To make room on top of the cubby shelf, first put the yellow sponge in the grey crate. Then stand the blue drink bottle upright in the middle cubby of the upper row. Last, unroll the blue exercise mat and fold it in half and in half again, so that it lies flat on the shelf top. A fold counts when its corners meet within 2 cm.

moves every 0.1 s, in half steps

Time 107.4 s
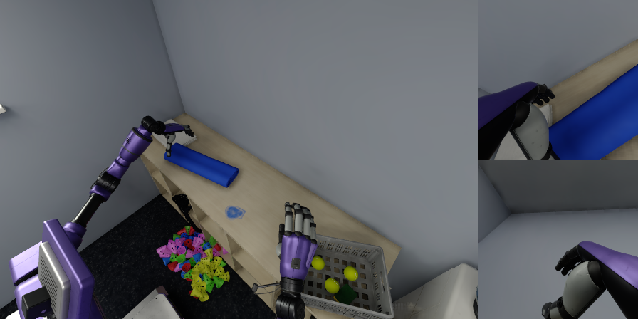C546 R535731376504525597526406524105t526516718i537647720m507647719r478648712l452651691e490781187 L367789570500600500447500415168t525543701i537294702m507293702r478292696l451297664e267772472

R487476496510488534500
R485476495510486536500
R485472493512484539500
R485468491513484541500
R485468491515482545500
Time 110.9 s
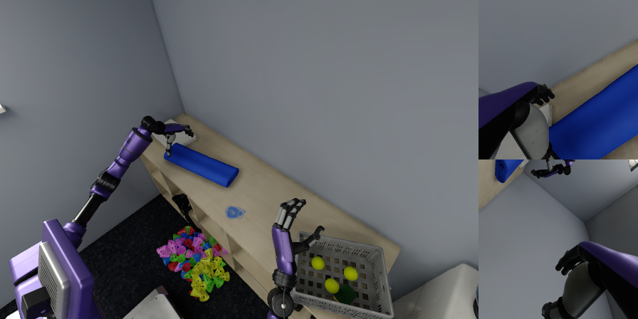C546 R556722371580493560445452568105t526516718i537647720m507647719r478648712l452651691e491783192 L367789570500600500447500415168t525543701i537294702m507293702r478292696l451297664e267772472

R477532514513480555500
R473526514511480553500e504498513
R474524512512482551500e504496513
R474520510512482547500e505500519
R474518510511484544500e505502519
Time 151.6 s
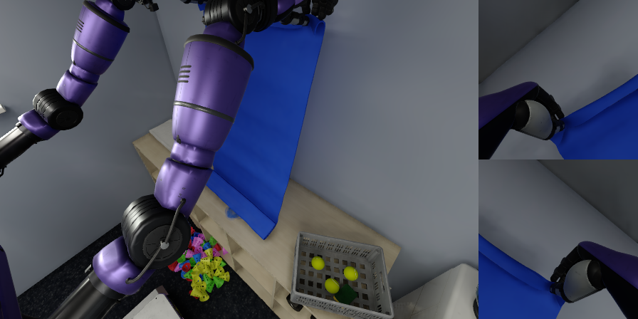C546 R546552444553565554546424546003t527571718i538600721m507601719r478592713l452595691e445605300 L461552529554565554454576454001t527417715i537388719m507391720r478394713l452391691e321607424

R487448492e471420513 L491450492e508418475
R491448492503500496500e469418513 L493448493e509416473
R489446492e469420515 L493448491e509416473
R485450491e471428515 L492452488503500496500e510428477
R484462489e475440514 L490464488e509442481
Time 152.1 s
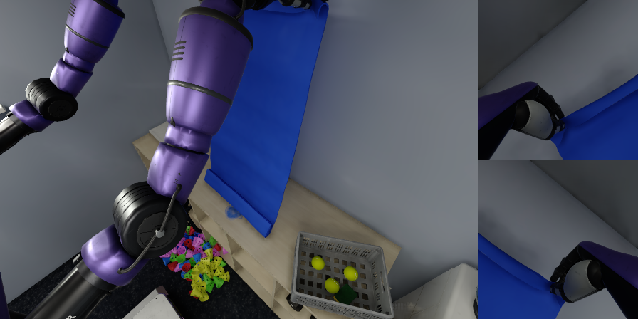C546 R546542444553565554546424546003t527571718i538600721m507601719r478592713l452595691e444595301 L461541529554564554454576455001t527417715i537388719m507391720r478394713l452391691e322596423

R485474491e475452514 Le510452479
R489484494
hold
hold
hold
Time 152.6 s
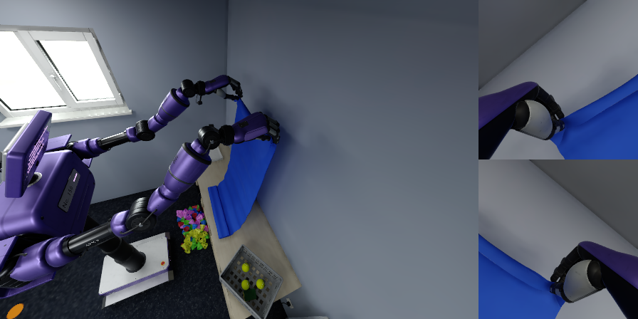C545 R548627424571564529560424524003t527571718i538600721m507601719r478592713l452595691e398680333 L504627535571564528440577476001t527417715i537388719m507391720r478394713l452391691e334682493

L482482492
hold
hold
R491486498 L493490498
R489478497501500494500 L491482496501500496500
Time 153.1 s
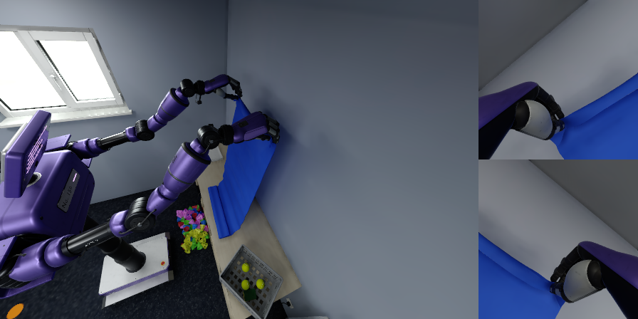C545 R548626423571564528560423524003t527571718i538600721m507601719r478592713l452595691e397680333 L504626535571564528440577476001t527417715i537388719m507391720r478394713l452391691e334682493

R480460493503500489500 L482464492503500489500
R472444486506500484500 L473442490506500484500
R468420485507500480500 L469424489507500480500
R468404485510500475500 L467406490508500475500
R466396486510500473500 L467400490510500473500
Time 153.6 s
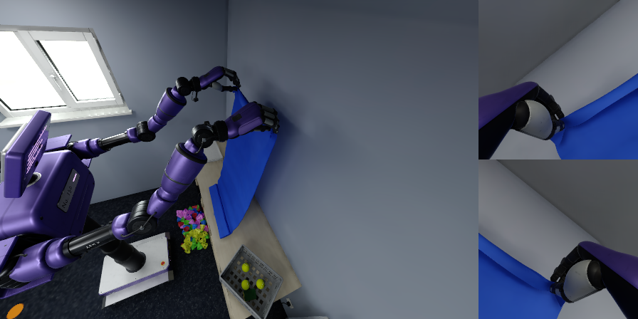C545 R544608421581549532546413518003t527572717i538600722m507602719r478592713l452595691e399684331 L499608533581549532454587482001t527416714i537387719m507391720r478394713l452391691e334685494

R468398485509500471500 L467396490511498471500
R468394485511500471500 L466394488511498471500
R468396485513500470500 L466394488511500471500
R467398483513500470500 L465398490511500471500
R463402484511502471500 L461402491509500471500
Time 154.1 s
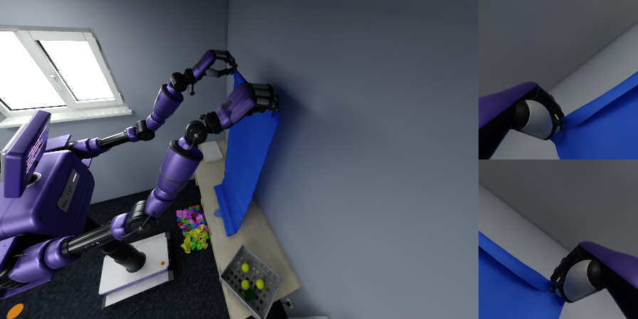C545 R537579419590524536523403509003t527572717i538601722m507602720r478592713l452595691e399682330 L492579530590525536477597491001t527416714i537387720m507391720r478394713l452391691e334683494

R460406481510502475500 L456408490508498473500
R456410478509502477500 L452410487507498476500
R452416470509502479500 L447414484507498478500
R445420468508502484500 L442418481506500482500
R443420468507502486500 L438422482504500485500
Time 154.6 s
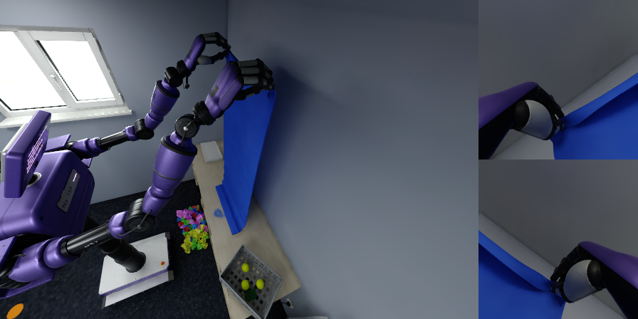C545 R527559415593508537508400503003t527573717i538601722m507603720r478592713l452595691e398679331 L483558526593508537492600497001t527415714i537387720m507390721r478394713l452391691e333680494

R443420470507502486500 L437422486503498485500
R444422472505500486500 L439424488503498487500
R445426470505502488500e487464505 L443426485505498486500
R447428468507502488500 L440426482505500486500
R445430470505500488500 L441432479503500489500
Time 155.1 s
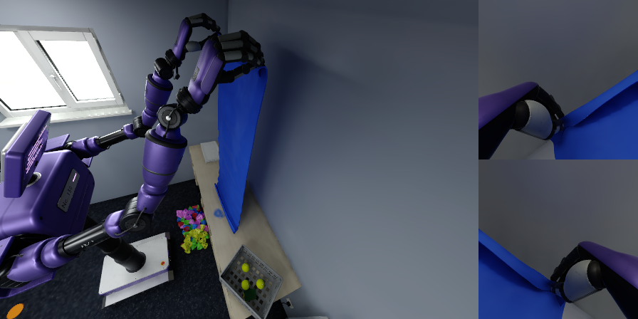C545 R513537409593497537497400499003t527573717i538601722m507603720r478592713l452595691e397673330 L468537520593496537503600502001t527415714i537386720m507390721r478394713l452391691e332675493

R444438472503500489500 L439436486502498489500
R444442472504500491500 L439442486502500489500e494474493
R444448474504500493500 L442448483502500491500
R446450474 L443452485
R446452474503502495500 L444454483501500496500
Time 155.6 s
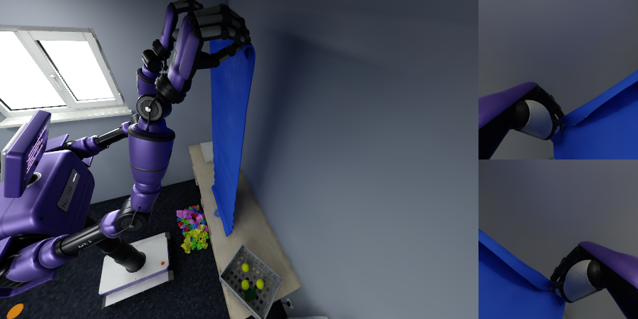C545 R499524404593492537492400497003t527573717i538601722m507603720r478592713l452595691e396669328 L455524515592491537508600503001t527415714i537386720m507390721r478394713l452391691e330670494

R446454474502500493500 L442454483502500493500
R449458477502500493500 L447458484
R458464479 L456466488501500496500
R470474485 L467474491
R481482488 L478482495
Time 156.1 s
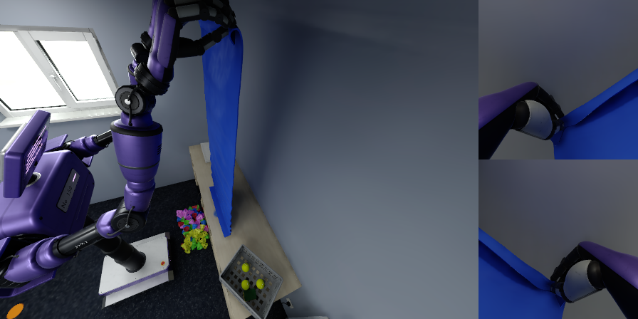C545 R489516400592489537490401496003t527573717i538601722m507603720r478592713l452595691e395665326 L445516511592489537511599504001t527415714i537386720m507390721r478394713l452391691e329667495

R489490490501500496500 L485488497
L491492498
L493492498501500496500
L491492498
hold
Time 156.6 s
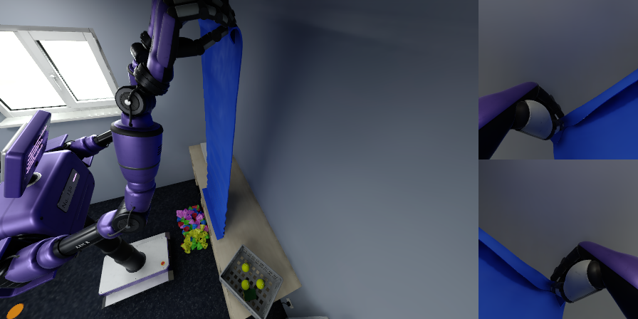C545 R489515400592488537489401496003t527573717i538601722m507603720r478592713l452595691e395665326 L445515511592488537511599505001t527415714i537386720m507390721r478394713l452391691e329667495

hold
hold
hold
hold
hold
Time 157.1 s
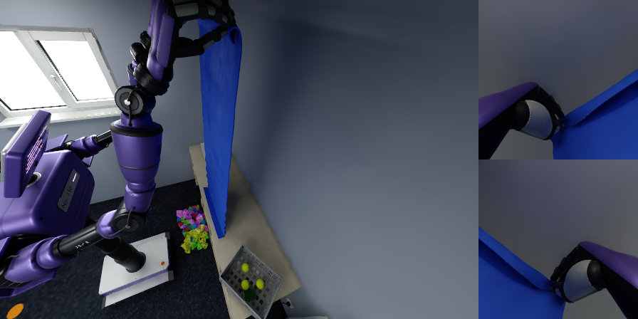C545 R489515400592488537489401496003t527573717i538601722m507603720r478592713l452595691e395665326 L445515511592488537511599505001t527415714i537386720m507390721r478394713l452391691e329667495

hold
L490494500
hold
hold
hold
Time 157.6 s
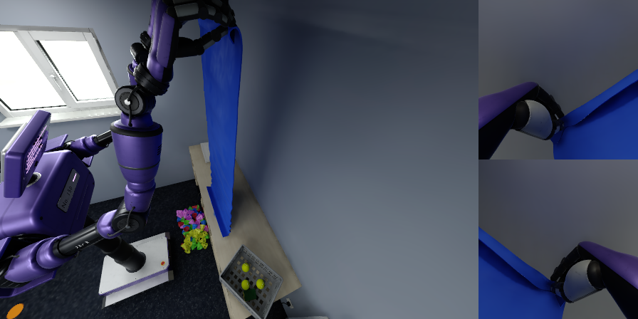C545 R489515400592488537489401496003t527573717i538601722m507603720r478592713l452595691e395665326 L445515511592488537511599505001t527415714i537386720m507390721r478394713l452391691e329667495

hold
hold
hold
hold
hold
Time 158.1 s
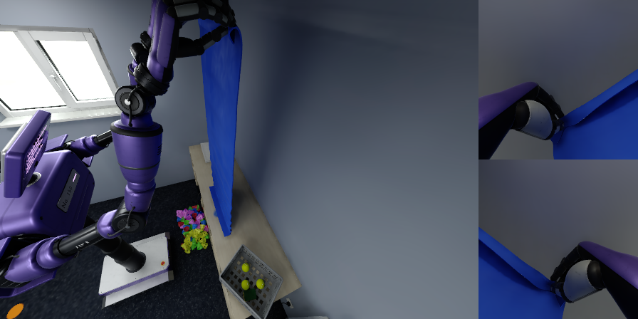C545 R489515400592488537489401496003t527573717i538601722m507603720r478592713l452595691e395665326 L445515511592488537511599505001t527415714i537386720m507390721r478394713l452391691e329667495

hold
hold
hold
hold
hold
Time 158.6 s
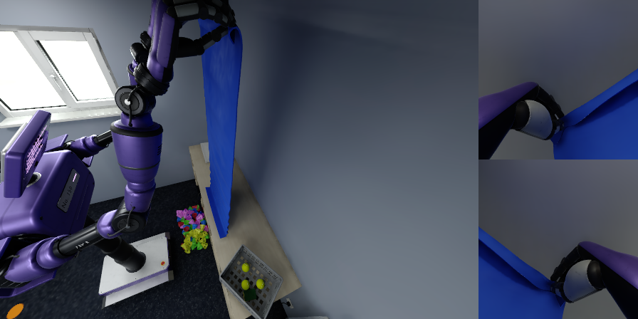C545 R489515400592488537489401496003t527573717i538601722m507603720r478592713l452595691e395665326 L445515511592488537511599505001t527415714i537386720m507390721r478394713l452391691e329667495

hold
hold
hold
hold
hold
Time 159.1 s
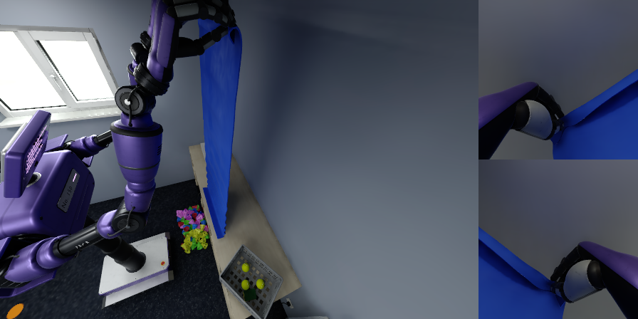C545 R489515400592488537489401496003t527573717i538601722m507603720r478592713l452595691e395665326 L445515511592488537511599505001t527415714i537386720m507390721r478394713l452391691e329667495

hold
hold
hold
hold
hold
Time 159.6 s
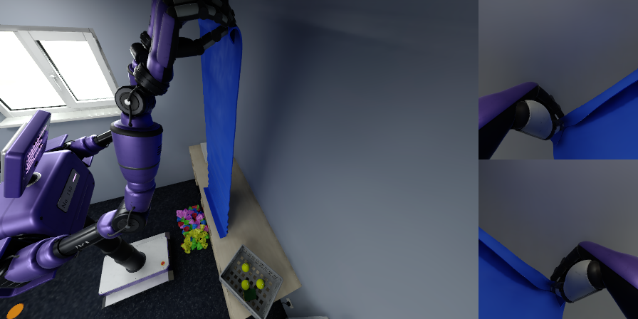C545 R489515400592488537489401496003t527573717i538601722m507603720r478592713l452595691e395665326 L445515511592488537511599505001t527415714i537386720m507390721r478394713l452391691e329667495

hold
hold
hold
hold
hold
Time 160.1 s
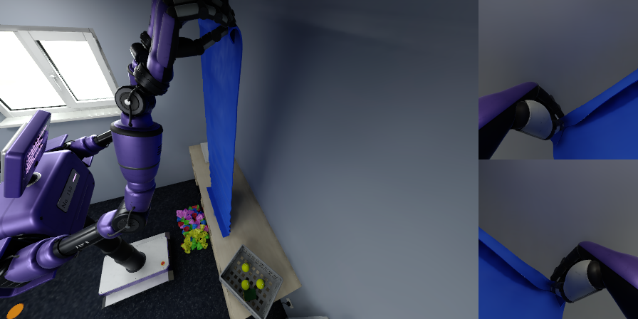C545 R489515400592488537489401496003t527573717i538601722m507603720r478592713l452595691e395665326 L445515511592488537511599505001t527415714i537386720m507390721r478394713l452391691e329667495

hold
hold
hold
hold
hold
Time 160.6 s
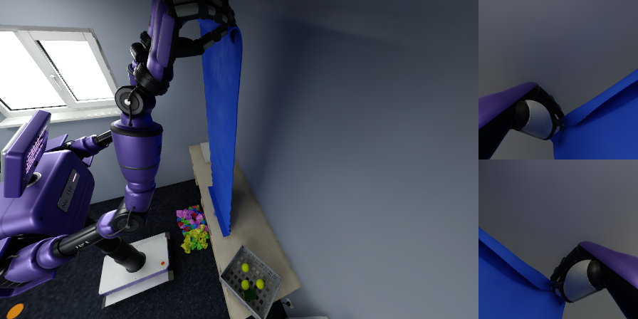C545 R489515400592488537489401496003t527573717i538601722m507603720r478592713l452595691e395665326 L445515511592488537511599505001t527415714i537386720m507390721r478394713l452391691e329667495

hold
hold
hold
hold
hold
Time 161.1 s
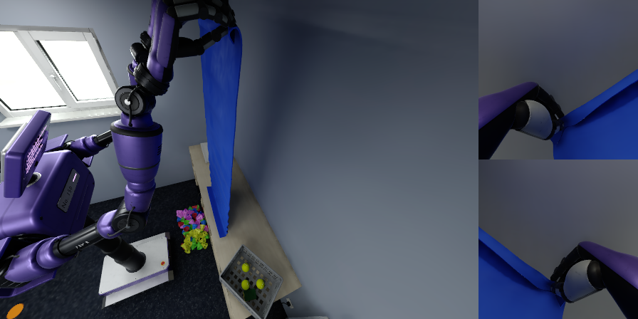C545 R489515400592488537489401496003t527573717i538601722m507603720r478592713l452595691e395665326 L445515511592488537511599505001t527415714i537386720m507390721r478394713l452391691e329667495

hold
hold
hold
hold
hold
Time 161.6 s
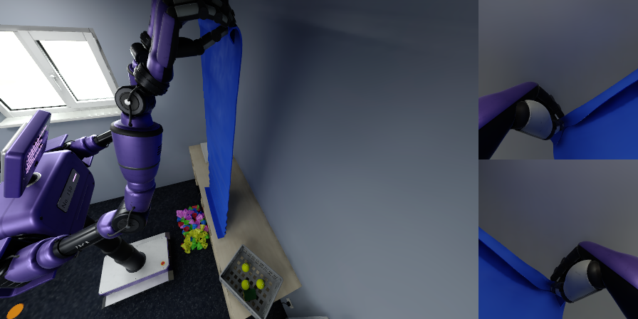C545 R489515400592488537489401496003t527573717i538601722m507603720r478592713l452595691e395665326 L445515511592488537511599505001t527415714i537386720m507390721r478394713l452391691e329667495

hold
hold
hold
hold
hold
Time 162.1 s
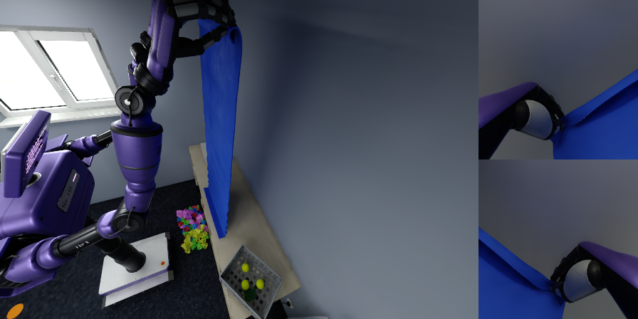C545 R489515400592488537489401496003t527573717i538601722m507603720r478592713l452595691e395665326 L445515511592488537511599505001t527415714i537386720m507390721r478394713l452391691e329667495

hold
hold
hold
hold
hold
